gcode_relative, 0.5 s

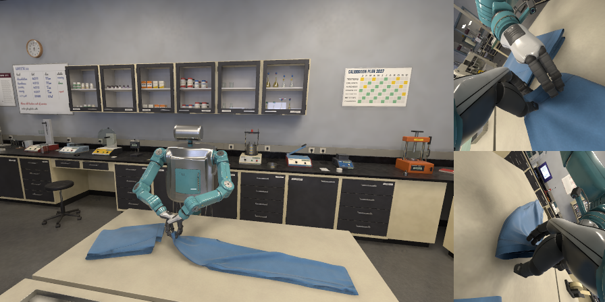R 500 44 66, 28 20 -94, 1 98 21, 61, tips 15 9 124, 21 84 125, 4 85 125. L 557 68 87, 13 0 -99, 2 100 0, 2, tips 13 -33 124, 22 -49 125, 9 -52 126. Base. Camera 1595 531 778, -97 -16 -18, -16 99 1

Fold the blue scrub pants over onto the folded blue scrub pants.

T1 G91 G1 X1.1 Y7.4 Z-16.2 A9.1 B-0.2 C0.1 S60.5
T2 G91 G1 X0.0 Y0.0 Z0.0 A0.0 B0.0 C0.0 S0.0
